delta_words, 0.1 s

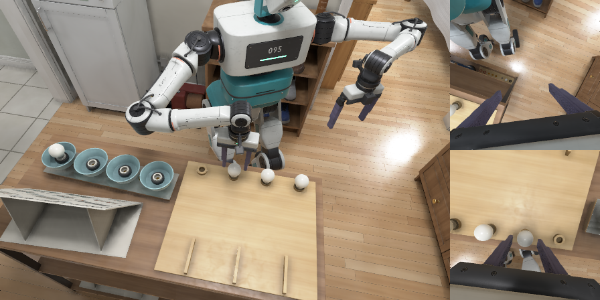R 63 844 579, -1 100 1, -99 -1 17, 66. L 484 772 739, 0 100 0, 95 0 32, 128. Base. Camera 935, 3 79 61, 100 -3 0

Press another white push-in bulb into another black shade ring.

R left 1 down 25 near 1 tipaway 0 L right 0 B500500500
